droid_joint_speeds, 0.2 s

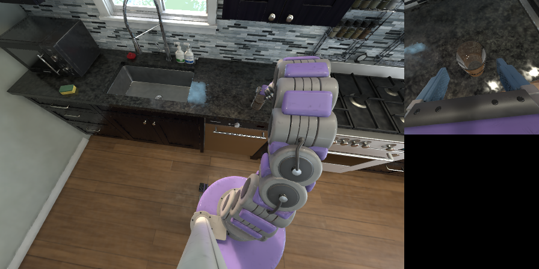R joints 19 14 -9 26 137 4 53, 695 -137 207, 67 -11 -73, -15 -99 0, 94. Torso joints 235. Base. Camera 37 150 848, 44 7 -89, 15 -99 0

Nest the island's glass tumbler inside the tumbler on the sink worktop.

[-0.05, -0.05, 0.06, 0.03, -0.08, -0.01, -0.01, 0.00, 0.000, 0.000, 0.000, 0.00]
